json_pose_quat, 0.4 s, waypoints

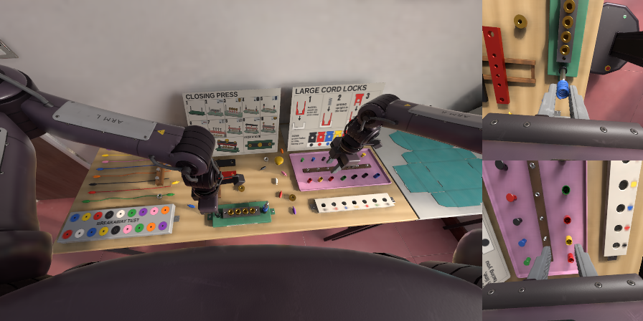R 475 -385 109, 0 0 -100, -100 -5 0, 37. L 315 82 155, 0 0 -100, -100 -6 0, 19. Base. Head -2 56. Camera 127 -4 691, 55 -1 -83, -3 -100 0
{"right": {"position": [0.475, -0.385, 0.109], "rotation": [0.001, -0.725, 0.689, 0.002], "gripper": 0.037}, "left": {"position": [0.315, 0.082, 0.155], "rotation": [0.002, -0.728, 0.686, 0.000], "gripper": 0.019}, "base": [0.000, 0.000, 0.000], "head": [-0.028, 0.981]}

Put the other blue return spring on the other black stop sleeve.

{"right": {"rotation": [0.000, -0.725, 0.689, 0.001]}, "left": {"position": [0.315, 0.082, 0.146], "gripper": 0.000}, "head": [-0.030, 0.981]}
